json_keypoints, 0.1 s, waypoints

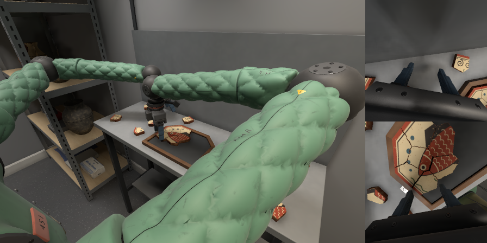R 609 106 859, 0 0 -100, -49 -87 0, 67. L 809 218 873, 38 -14 -91, -35 -94 0, 61. Base. Camera 186 -370 1286, 67 54 -51, 62 -79 -2
{"right": {"points": [609.3, 106.3, 979.3, 630.4, 144.2, 859.3, 588.3, 68.6, 859.2]}, "left": {"points": [763.4, 235.0, 983.1, 794.5, 179.8, 873.4, 822.9, 256.2, 873.3]}, "base": [0.0, 0.0, 0.000]}

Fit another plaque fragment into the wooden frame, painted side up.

{"right": {"points": [611.8, 103.1, 987.8, 633.1, 140.1, 867.8, 590.4, 66.0, 867.9]}, "left": {"points": [762.5, 234.3, 985.8, 793.7, 179.1, 876.0, 822.1, 255.5, 876.0]}, "base": [-0.1, -0.1, 0.000]}
